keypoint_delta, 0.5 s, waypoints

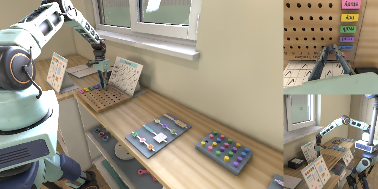R -269 472 1011, -1 100 0, -82 -1 57, 24. Base. Camera 1281, -1 48 88, 100 2 0

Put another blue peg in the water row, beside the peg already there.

R553457451498499497503499504 B500500500
